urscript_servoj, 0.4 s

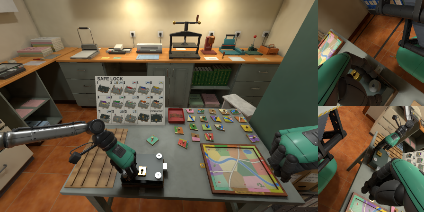R joints 7 54 17 129 105 -105 -48, 296 -260 1082, 0 0 -100, -2 100 0, 0, tips 15 58 119, 24 47 124, 5 42 121, -10 42 59, -22 41 53. L joints 75 62 -99 106 114 -57 -81, 355 171 876, 0 0 -100, 34 94 0, 31, tips 15 -23 125, 24 -70 125, 6 -70 126, -10 -40 66, -22 -39 59. Torso joints 326. Base. Head 6 34. Camera 110 10 1398, 80 9 -60, 11 -99 -1
servoj([0.1153, 0.9509, 0.3021, 2.2434, 1.8286, -1.8407, -0.8390]) # right
rq_move(255) # right
set_thumb([0.015, 0.058, 0.119]) # right
set_index([0.024, 0.047, 0.124]) # right
set_middle([0.005, 0.042, 0.121]) # right
set_ring([-0.010, 0.042, 0.059]) # right
set_little([-0.022, 0.041, 0.053]) # right
servoj([1.3127, 1.0897, -1.7249, 1.8484, 1.9927, -0.9955, -1.4189]) # left
rq_move(172) # left
set_thumb([0.015, -0.023, 0.125]) # left
set_index([0.024, -0.070, 0.125]) # left
set_middle([0.006, -0.070, 0.126]) # left
set_ring([-0.010, -0.040, 0.066]) # left
set_little([-0.022, -0.039, 0.059]) # left
set_torso([0.326])
set_base([0.000, 0.000, 0.0000])
set_head([0.1095, 0.5909])

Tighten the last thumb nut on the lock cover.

servoj([0.1161, 0.9514, 0.3020, 2.2432, 1.8291, -1.8408, -0.8393]) # right
set_thumb([0.016, 0.059, 0.118]) # right
set_index([0.022, 0.043, 0.123]) # right
set_middle([0.006, 0.043, 0.122]) # right
set_little([-0.021, 0.041, 0.053]) # right
servoj([1.3131, 1.0894, -1.7249, 1.8482, 1.9927, -0.9968, -1.4223]) # left
rq_move(216) # left
set_thumb([0.015, -0.033, 0.125]) # left
set_index([0.024, -0.062, 0.125]) # left
set_middle([0.006, -0.061, 0.126]) # left
set_little([-0.021, -0.039, 0.059]) # left
